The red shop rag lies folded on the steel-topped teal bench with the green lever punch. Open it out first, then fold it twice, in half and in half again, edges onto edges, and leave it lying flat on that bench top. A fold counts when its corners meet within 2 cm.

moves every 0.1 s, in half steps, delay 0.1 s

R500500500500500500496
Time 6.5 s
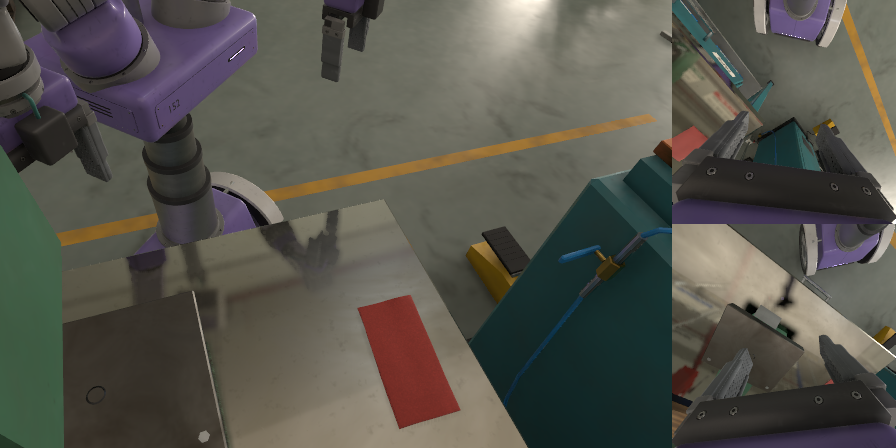C550 R441593329500600500541500591094e404507388 L515600420500600500541500591094e482512481

R514504504499506498500 L501500504
R536508511495514494492 L505500512
R562516520492518494500 L510500521
R583520525492520494497 L512500526
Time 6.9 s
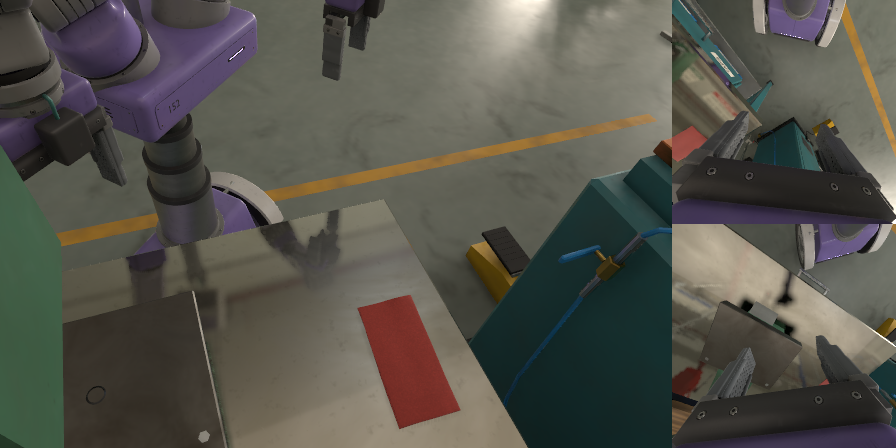C550 R449595331503600496549502587086e405507388 L516600422500600500541500591094e482512482

R595526523492520494500 L514500528
R598528518491520492496 L515500529
R598528515492522491500 L514500531
R598530512492522491496 L511500530
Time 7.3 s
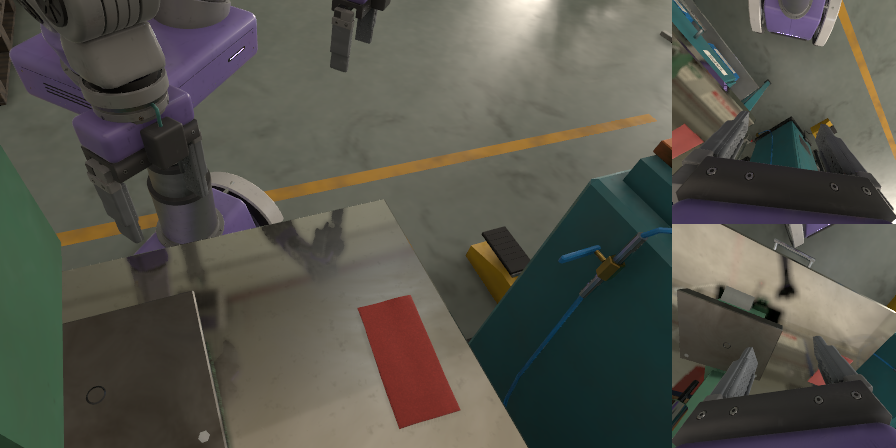C550 R470601335507599490562504578079e414509385 L519600429500600500541500591094e483511487

R599532507491520492500 L512500529
R599532504492520494496 L515500529
R596534501492520494500 L515500529
R594536498492520491497 L514500531
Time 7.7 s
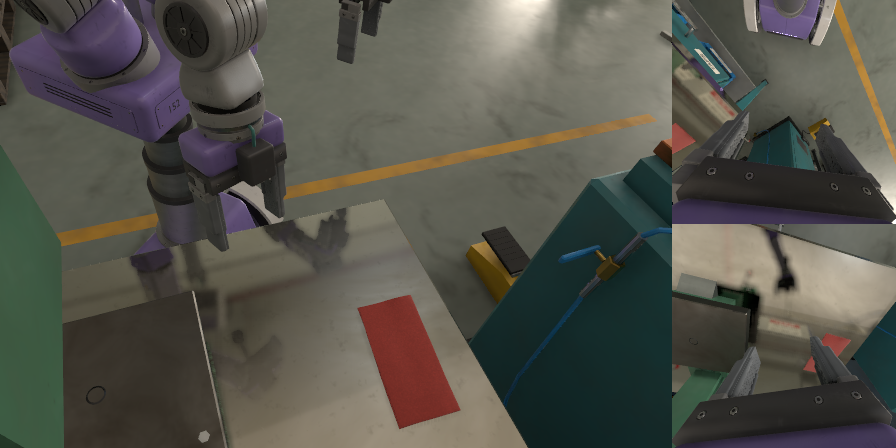C550 R492608336509598482574505567071e430515381 L522600435500600500541500591094e483510491

R593538493492520491500 L514500531
R593540491491520492496 L512500529
R593544488491520492500 L512500529
R590548485491522492496 L514500531
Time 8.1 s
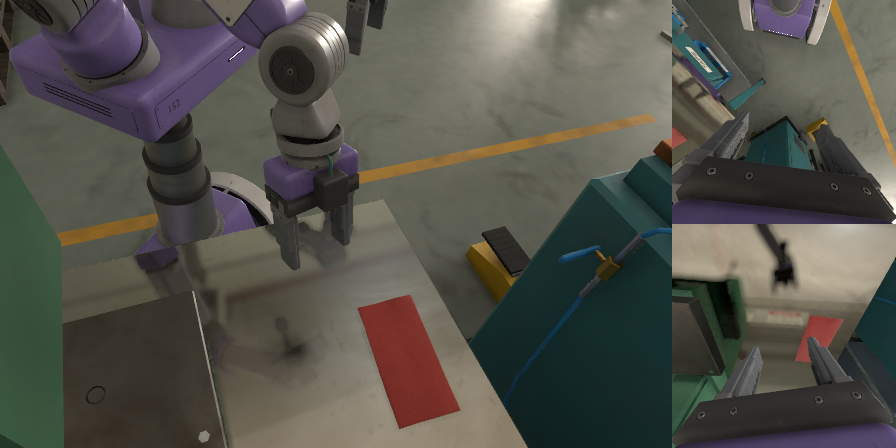C550 R512617334511596474584505555064e448524381 L525600442500600500541500591094e483509495

R586552480491522492500 L514500531
R581556474491520492496 L512500529
R576562471491520492500 L514500528
R567568468491520492500 L514500528
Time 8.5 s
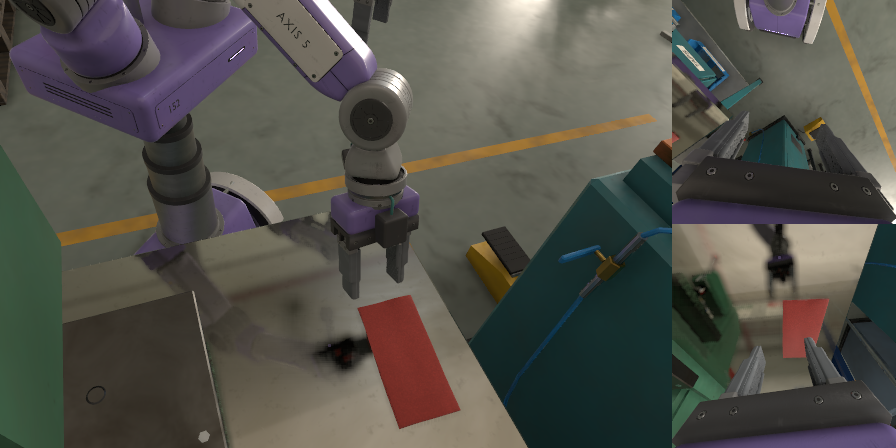C550 R532631329511593465592503538056e465541382 L528600449500600500541500591094e483509498

R553564467492520491500 L512500526
R533556468492520491500 L510500523
R519546473493516495500 L506500516
R510534481 L505500512
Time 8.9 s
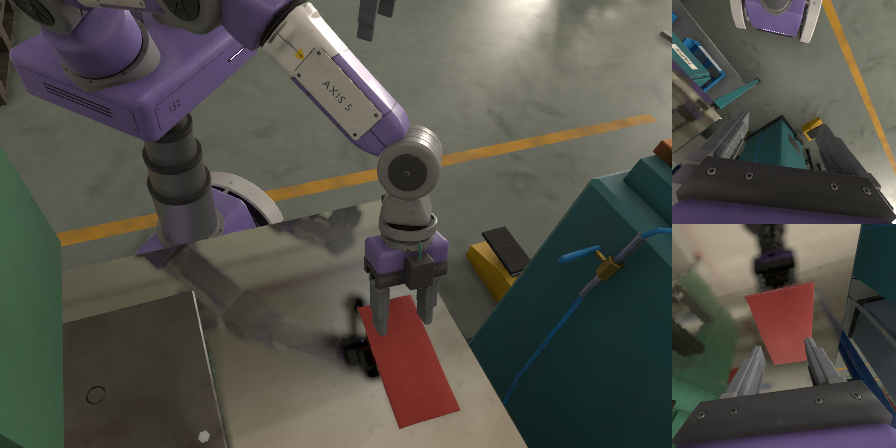C550 R539642324511591460596500527056e474559382 L530600453500600500541500591094e483509501

R504522486 L504500507
L500500503
hold
hold
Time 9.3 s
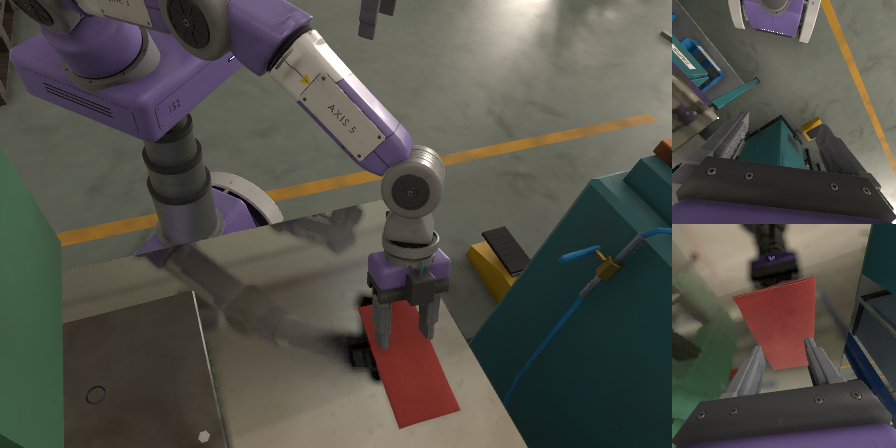C550 R540645322511591460597500526056e474563382 L530600454500600500541500591094e482509501

R502502499
R505512493499498498500
R508522488499496498500
R507520486
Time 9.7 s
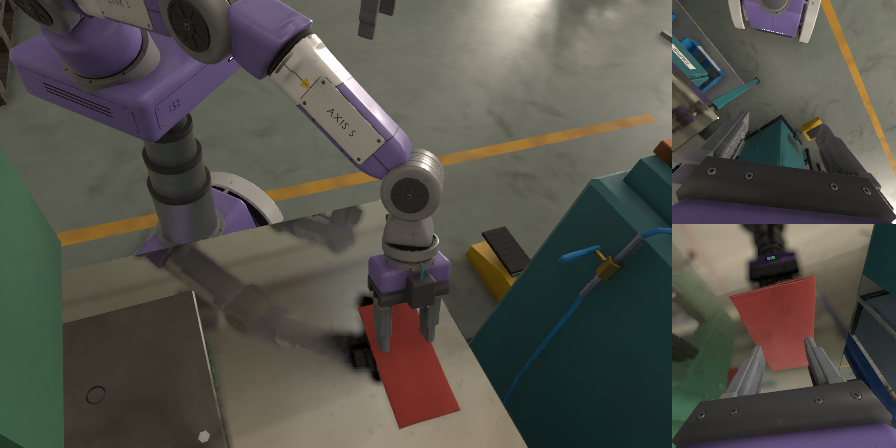C550 R541648320512590459596500528056e475566381 L530600454500600500541500591094e482509501

R503516492
hold
R502502499
hold
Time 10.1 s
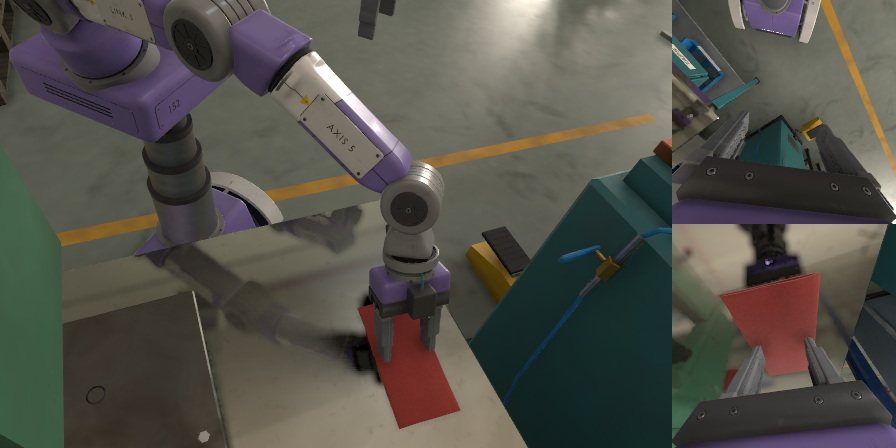C550 R541649319512590459596500528056e475569380 L530600454500600500541500591094e482509501

hold
hold
R500502500
hold
R500504497
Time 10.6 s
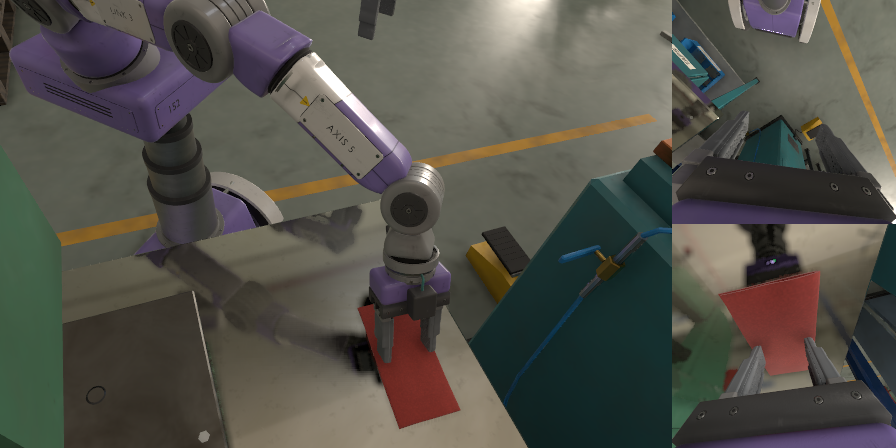C550 R541649319512590459596500528056e475570380 L530600454500600500541500591094e483509501

R500504500
R497504505504500502500
R491504511510500502500
R485508519514500504500
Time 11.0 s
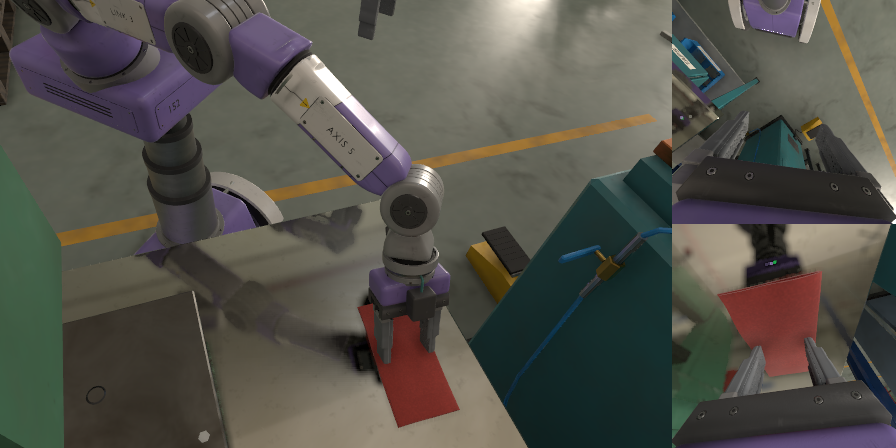C550 R541650320511591461596500528056e474570380 L530600454500600500541500591094e483509501

R478510527518500505500
R475514535524500506500
R470516539526500509500
R469516543529500509500
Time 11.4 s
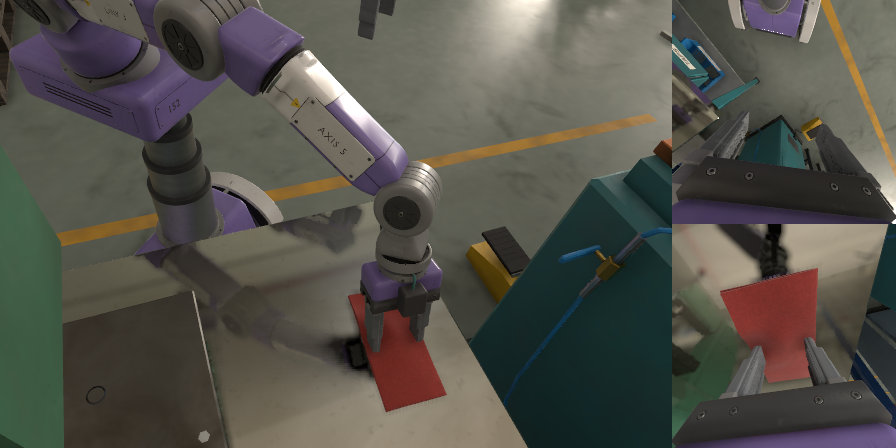C550 R536651326508596474596499528056e472567377 L530600454500600500541500591094e483509501

R467516545528500508500
R470516542525500507500
R475514535522502507500
R481512527518502505500
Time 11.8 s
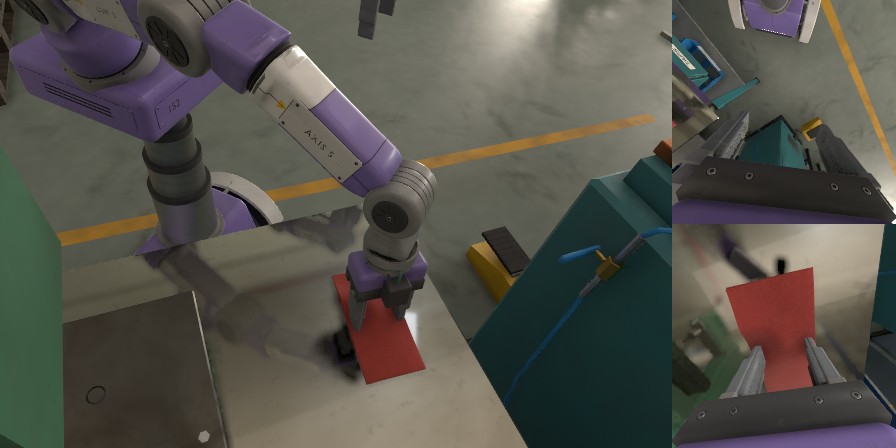C550 R530651334502600492596500528056e470565375 L530600454500600500541500591094e483509501

R487510519513500502500
R492510512508500501500
hold
hold
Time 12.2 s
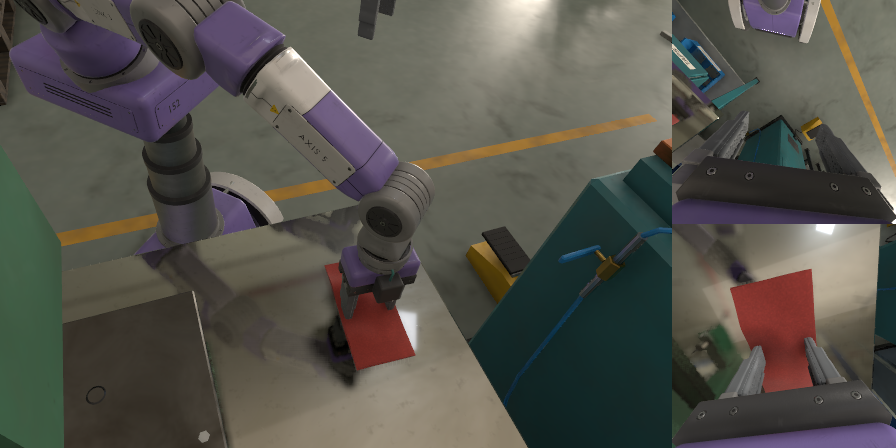C550 R528651338500600500596500528056e469564374 L530600454500600500541500591094e483509501

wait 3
R498512501500500500497
hold
R501512502502500499494
hold
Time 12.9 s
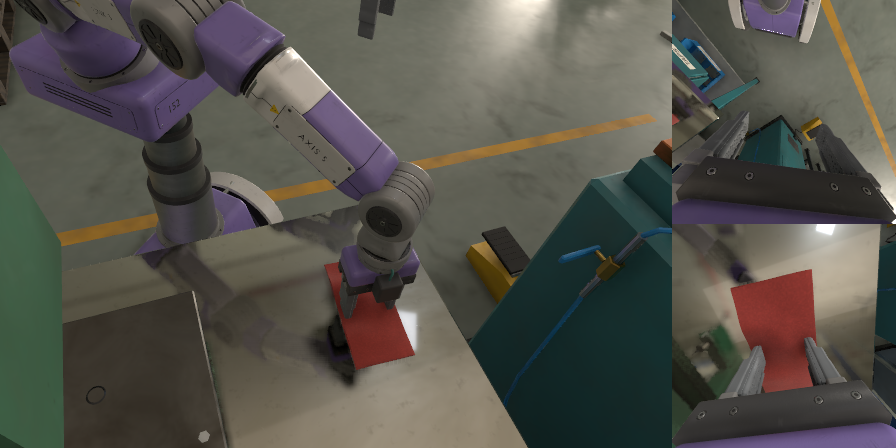C550 R528651338500600499596500528052e469565374 L530600454500600500541500591094e483509501

R501512502502500499490
R504512502
R504512502502500499497
R504510502
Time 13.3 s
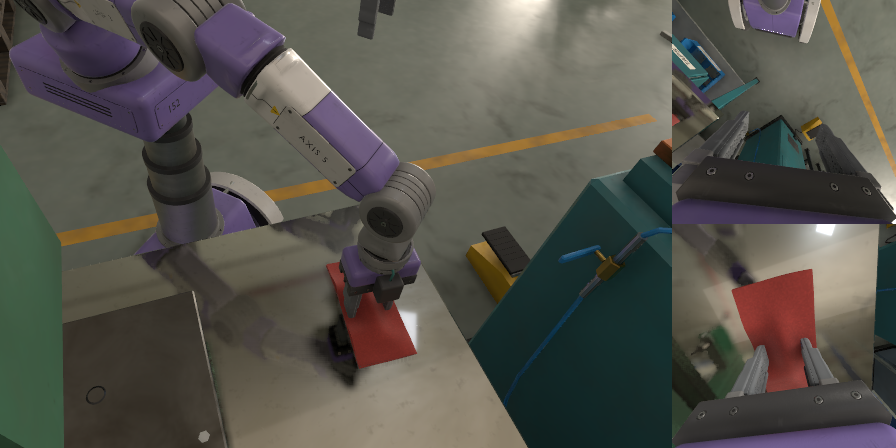C550 R529651338500600500596500528044e469565374 L530600454500600500541500591094e483509501

R504510502502500499496
R505512503
R504512502500500500496
R503510503
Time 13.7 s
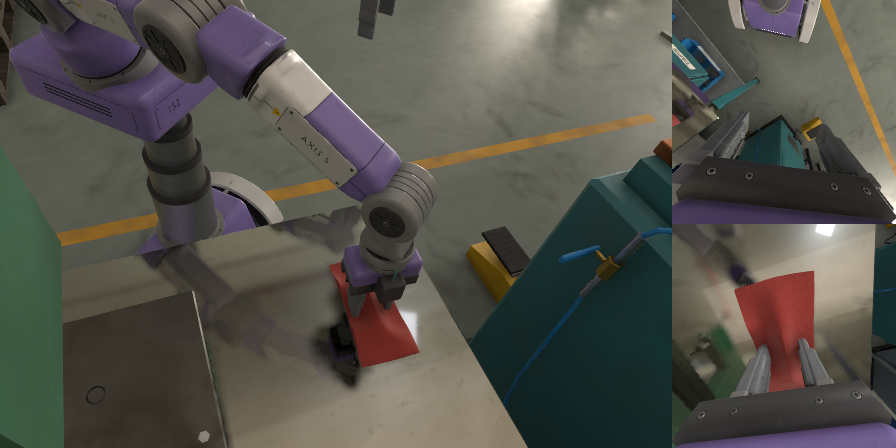C550 R529651338500600500596500528037e470566374 L530600454500600500541500591094e483509501

R504512502502500499495
R504512502
R503510503500500500494
hold
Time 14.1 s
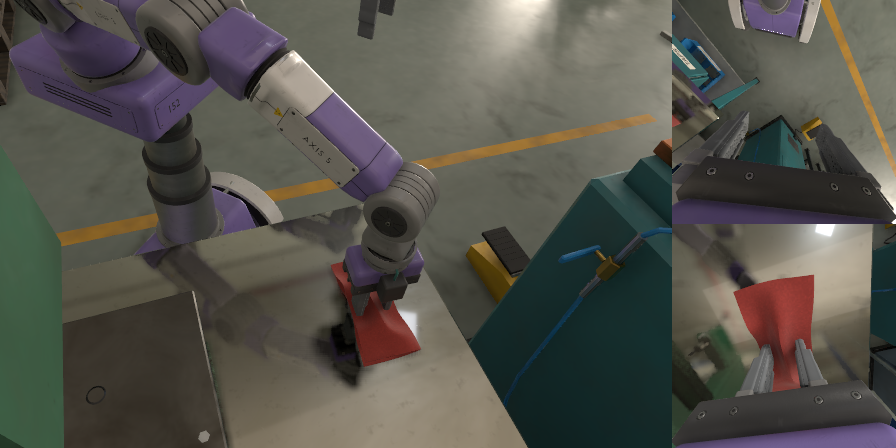C550 R530651338500600499596500528027e470566374 L530600454500600500541500591094e483509501

R504510502502500499493
hold
R503510500500500500493
R504512502
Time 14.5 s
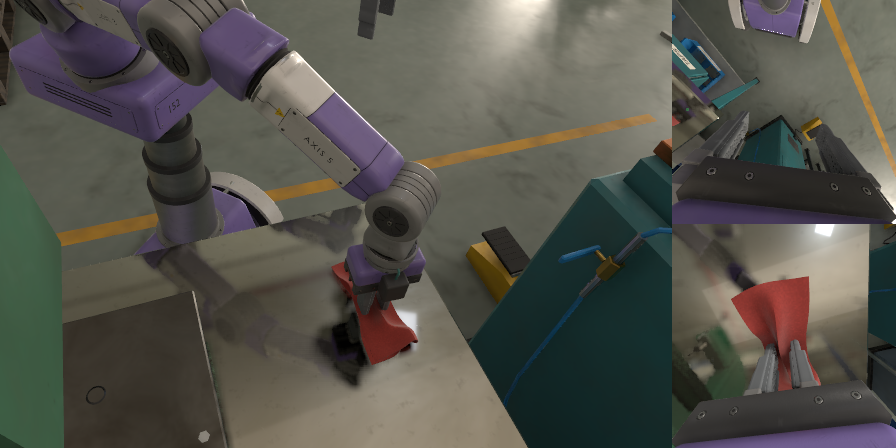C550 R530651338500600500596500528014e470567375 L530600454500600500541500591094e483509501

R503510503500500500493
R503510503502500499493
hold
hold
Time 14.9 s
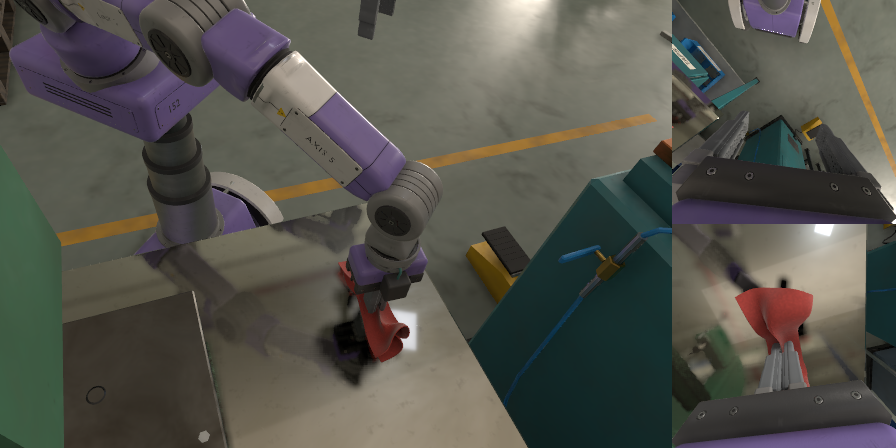C550 R531651338501600500596499528004e470567375 L530600454500600500541500591094e483509501

R501510502501500502495
hold
hold
hold
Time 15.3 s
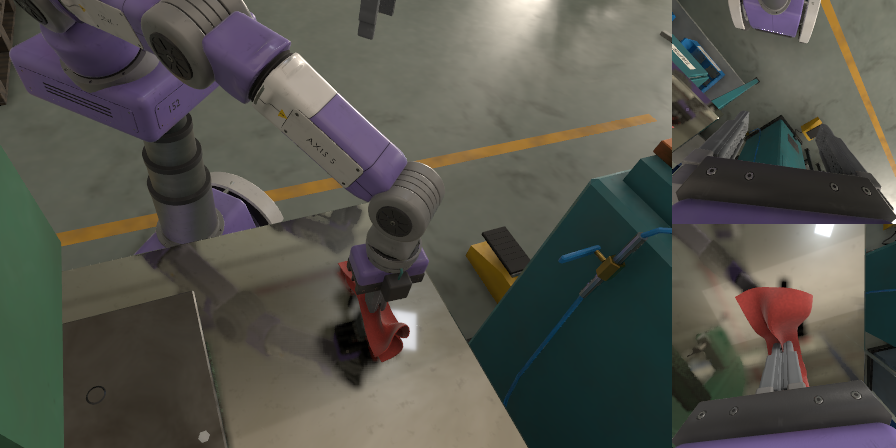C550 R531651339500600500596499528002e471568375 L530600454500600500541500591094e483509501

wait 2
R500496500
R500488500
R500470500
R498454501
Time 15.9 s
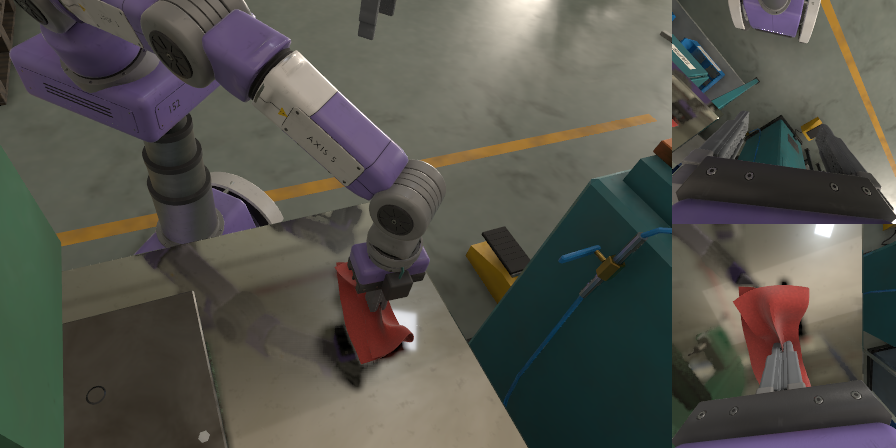C550 R531650339500600501596500528002e470566375 L531600454500600500541500591094e482509501

R500452500
R500464500
R500480500
hold
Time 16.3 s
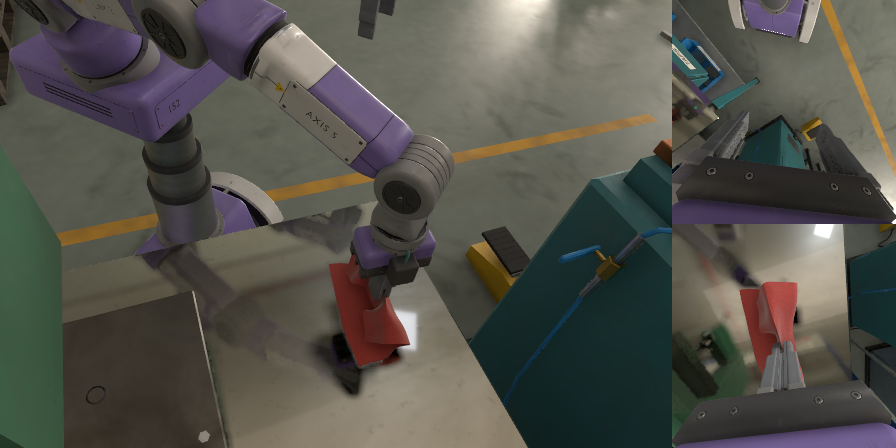C550 R531641339500600500596500528002e469561375 L531600454500600500541500591094e482509501

hold
hold
hold
hold
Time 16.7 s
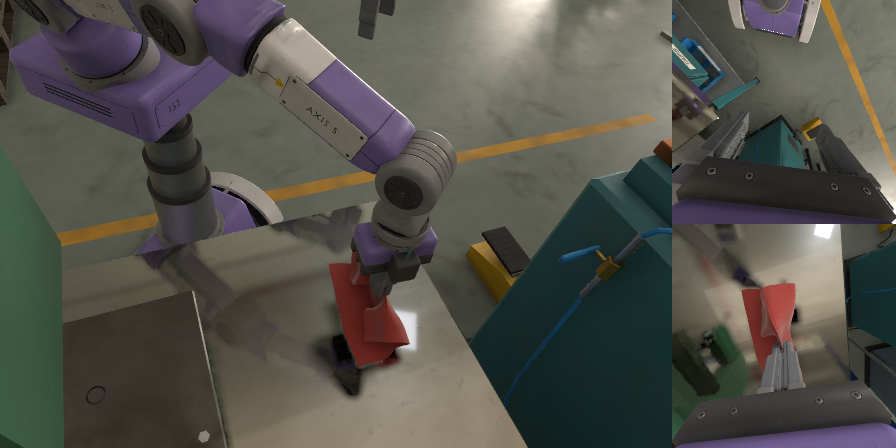C550 R531640339500600500596500528002e469561375 L531600454500600500541500591094e482509501

hold
hold
hold
hold
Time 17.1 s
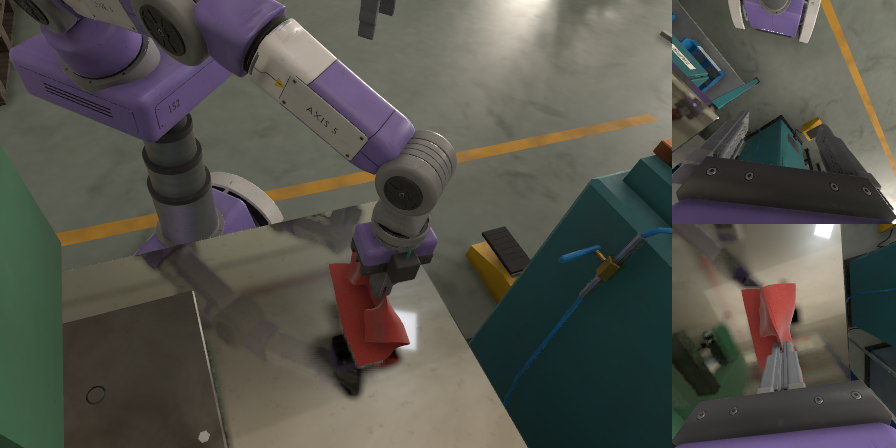C550 R531640339500600500596500528002e469561375 L530600454500600500541500591094e482509501

hold
hold
hold
hold
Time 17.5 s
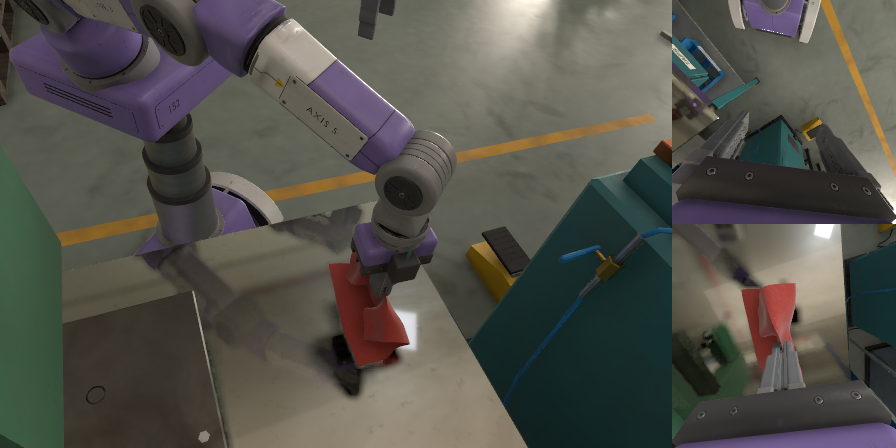C550 R531640339500600500596500528002e469561375 L531600454500600500541500591094e482509501

hold
hold
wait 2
R500500500500498500500
R507500502499484498500
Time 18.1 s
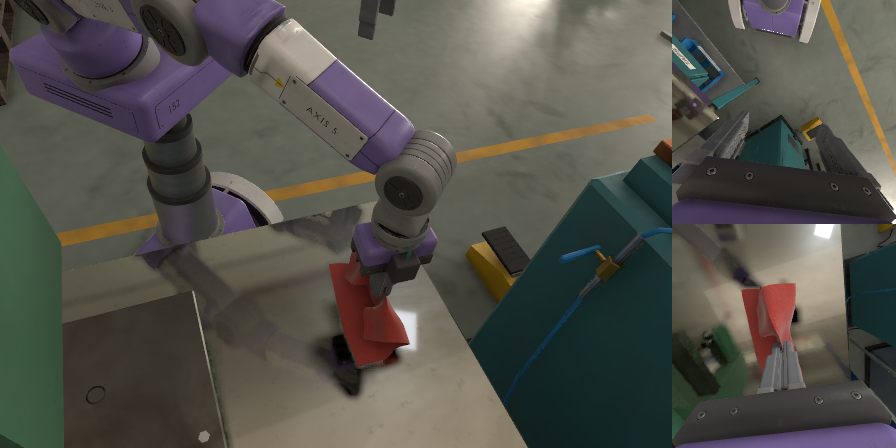C550 R531640339500600500596500528002e469561375 L530600454500600500541500591094e483509501

R512500505497470500500
R513500515498464501500
R511500522500464500500
R501500526500464500500
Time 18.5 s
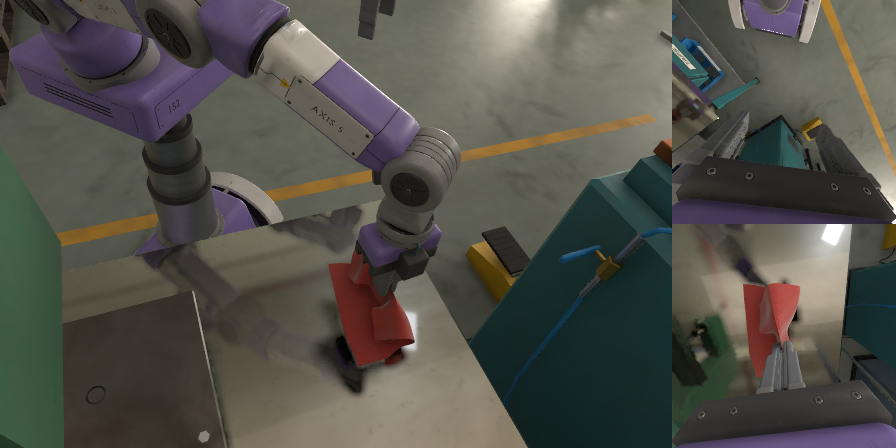C550 R534640341500600499588500548002e470561377 L531600454500600500541500591094e482509501

R491498526500464500500
R484498524500464500500
R483500523500464500500
R482500521501464502500
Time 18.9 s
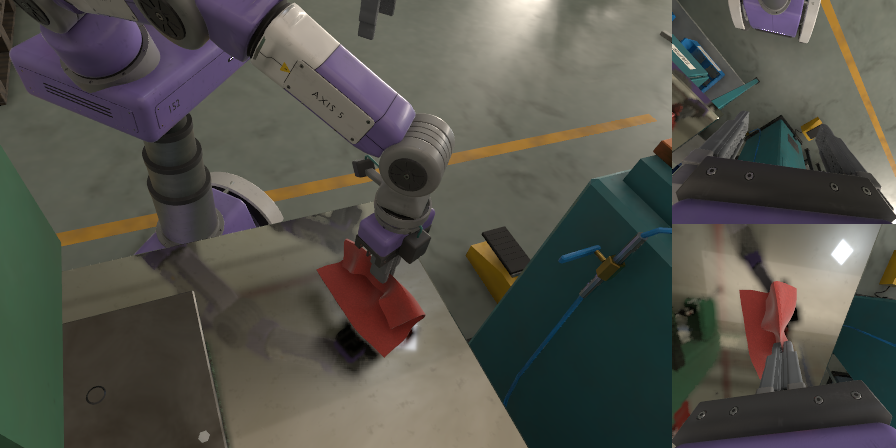C550 R532640346501600499572500570002e468554377 L530600454500600500541500591094e483509501

R480500520501464502500
R480500520500464500500
R480498520500464500500
R480500520500464500500
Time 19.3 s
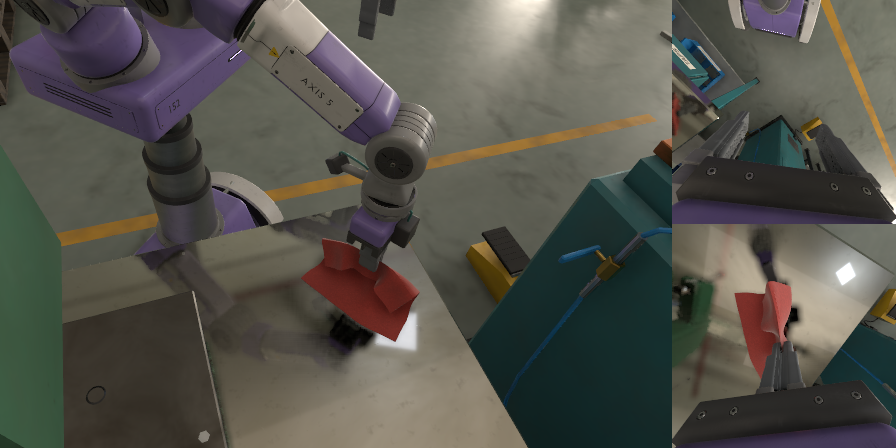C550 R527640351500600500550500587002e464548376 L530600454500600500541500591094e483509501

R480500520500464500500
R482500521500464500500
R480500520501464502500
R480500520501464502500
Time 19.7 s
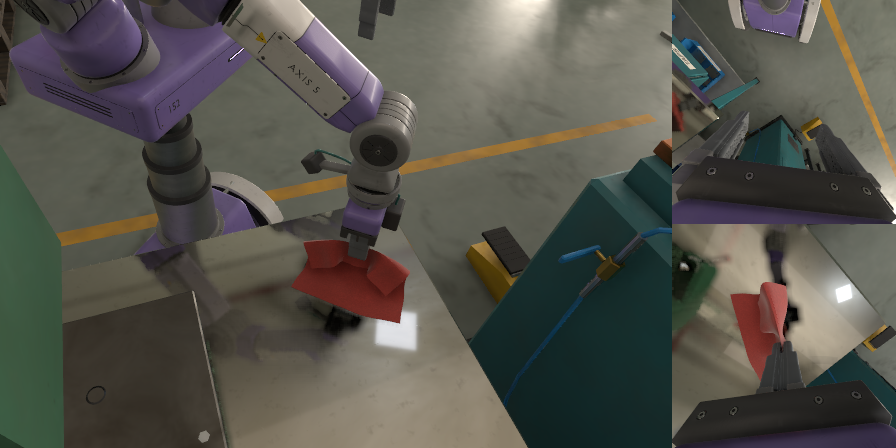C550 R523640355501600500524500597002e461543375 L530600454500600500541500591094e483509501

R482500521500464500500
R482500521500466500500
R482500521500464500500
R484498522500464500500
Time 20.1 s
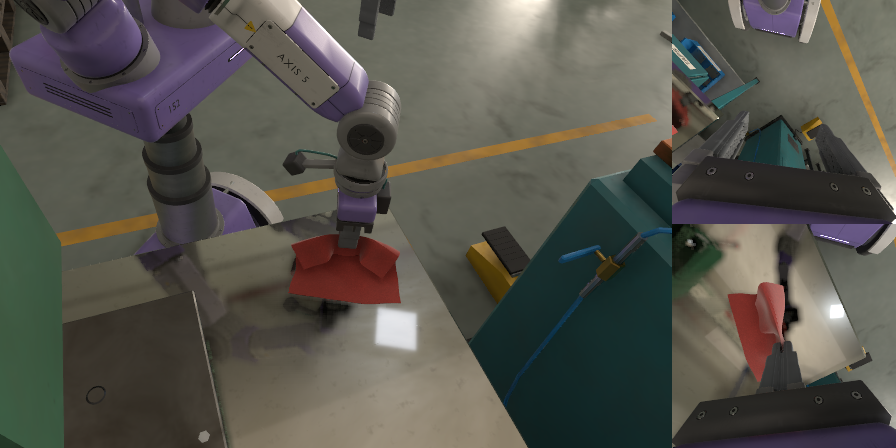C550 R519640360500600500497500600002e458540375 L530600454500600500541500591094e483509501

R484500524500464500500
R487500525500464500500
R487502525497466500500
R485508532485480498500
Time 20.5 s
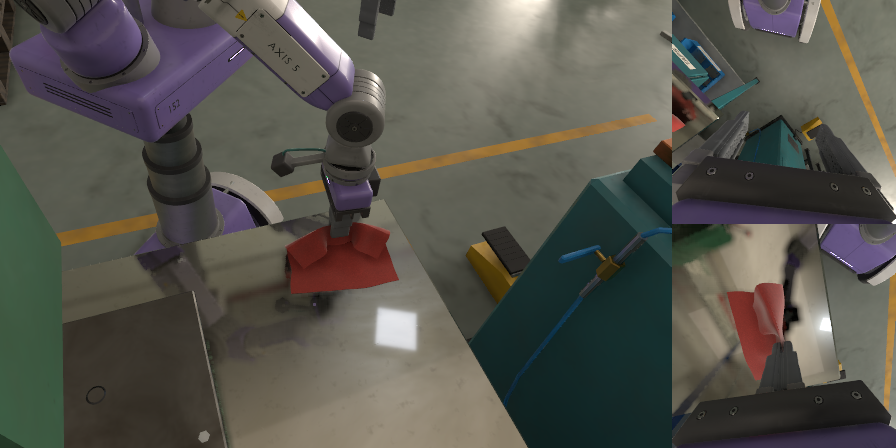C550 R516640365501600499470501595002e455537375 L530600454500600500541500591094e483509501

R485514540471494491500
R484520543465500488500e524460570
R486524539467500486500e534470584
R486528533467500486500e547480608
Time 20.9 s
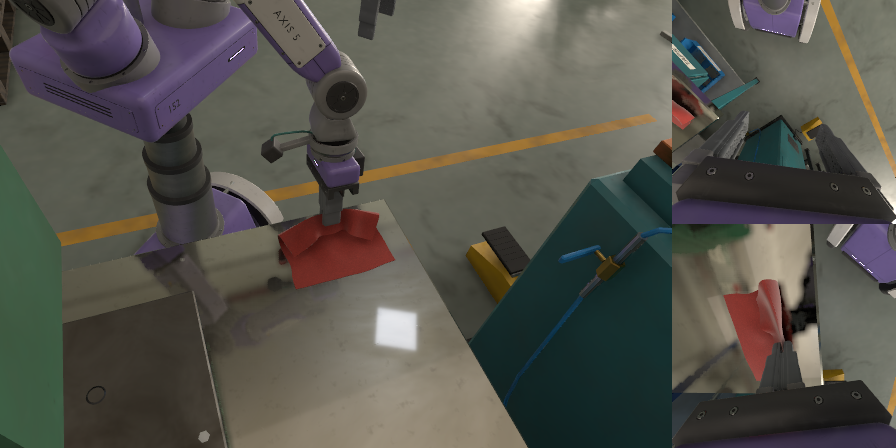C550 R512644374508597479465522591002e461529390 L530600454500600500541500591094e483509501

R489526530465500488500e555494630
R490522528465500488500e554508641
R492518521467502486500
R496510511479502489500
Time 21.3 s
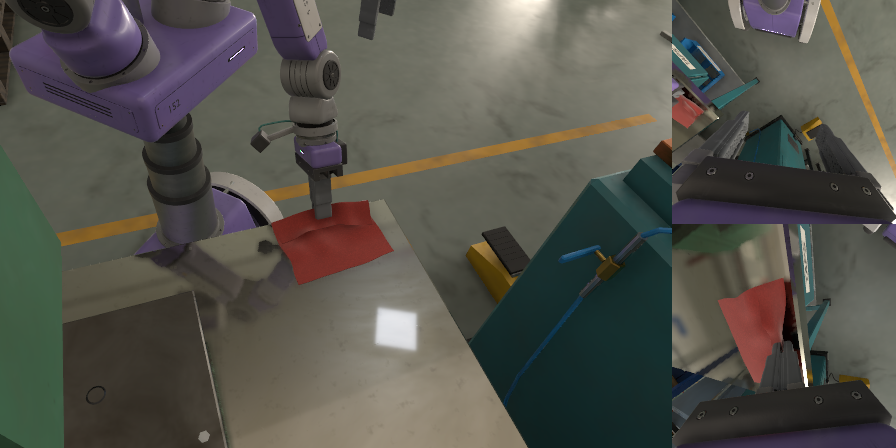C550 R510650380517588455468547582002e472530418 L531600454500600500541500591094e483509501

hold
hold
hold
hold
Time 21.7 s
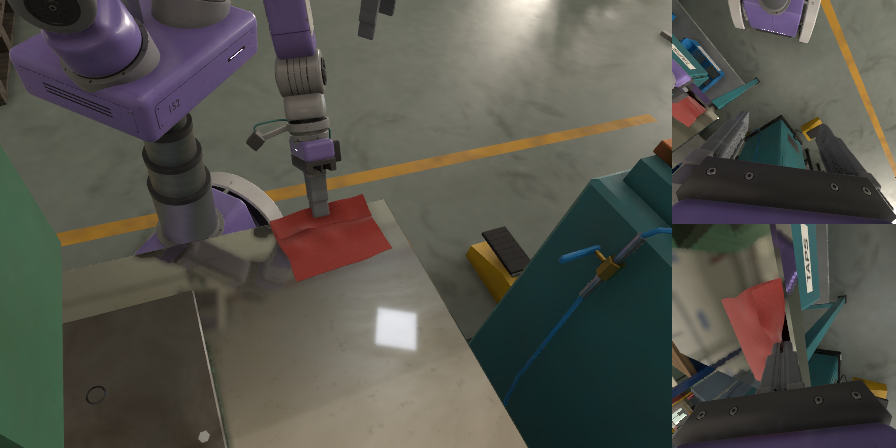C550 R510650381519585450470553579002e473531421 L530600454500600500541500591094e483509501

hold
R500496503501500502524
R502490506
R501488507
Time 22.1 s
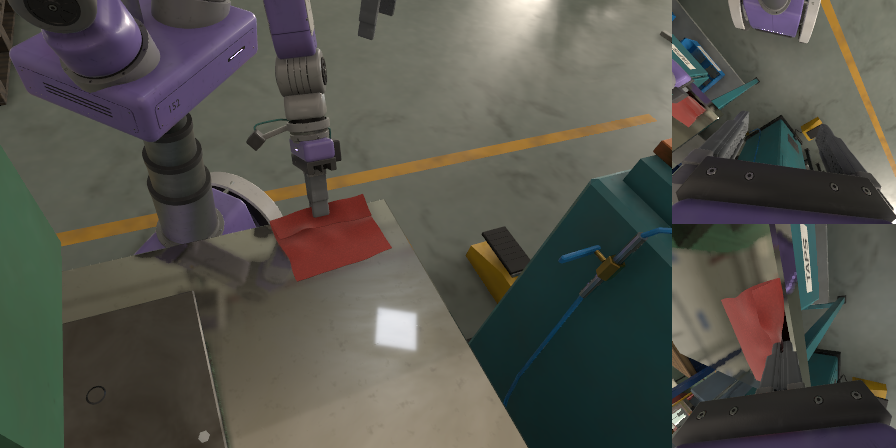C550 R510649381519585451470553579002e472530421 L530600454500600500541500591094e483509501

R498486507
R493474514508500503500
R493464519518500508513
R498460507525500510500
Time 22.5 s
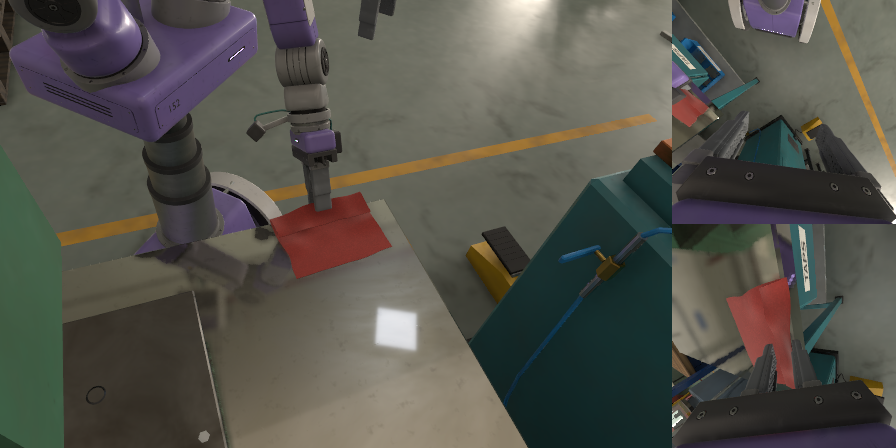C550 R509645384517587455469549582030e467525416 L531600454500600500541500591094e483509501

R505466488529500512506
R514482461533500514500
R521500442533500514504
R524518436532500512500
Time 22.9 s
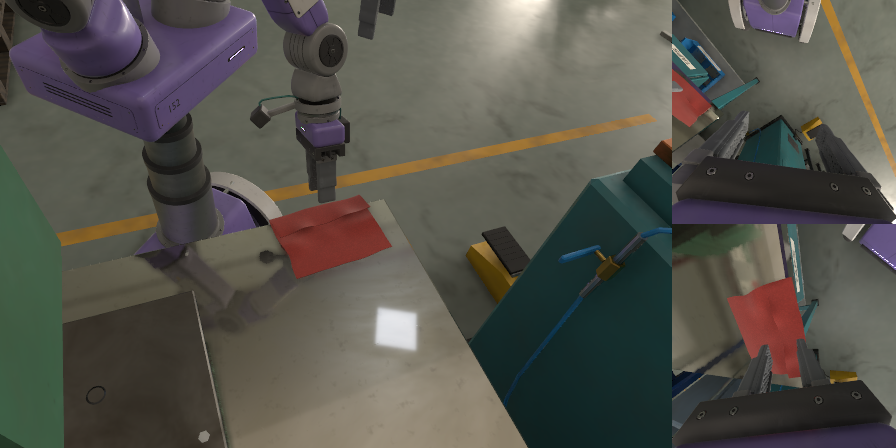C550 R511639379509596475466526590040e458525392 L530600454500600500541500591094e483509501

R521530442530500511500
R516536457528500510500
R510534472522498507500
R505522488513498502500
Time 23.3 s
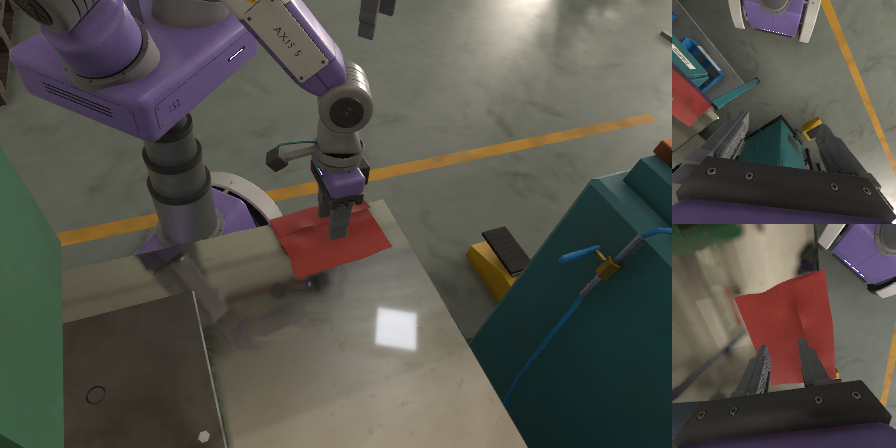C550 R515646368500600497465503594040e459539376 L530600454500600500541500591094e483509501

hold
R500500500500500500500
R500500500
hold
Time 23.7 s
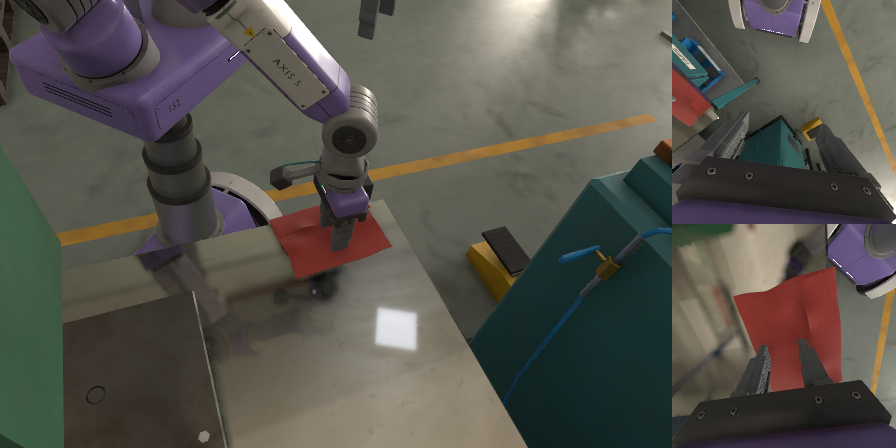C550 R515647367500600500464500593040e459540375 L530600454500600500541500591094e483509501

R500502500
R504510505498494501500
R509520508498486501500
R508522506
